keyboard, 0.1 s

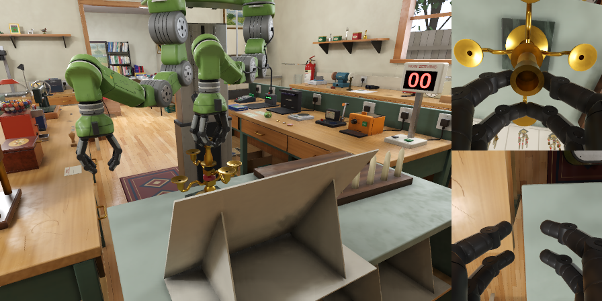R -356 291 722, 0 100 0, 89 0 45, 29, tips 18 -23 147, 18 22 147, -18 22 147, -18 -22 147. L -48 249 775, 0 100 1, 81 0 58, 21, tips 18 18 145, 18 -19 145, -18 -5 140, -18 5 140. Base. Camera 1321, -1 33 94, 100 2 0

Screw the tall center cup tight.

L> a4 s1 e11 x15
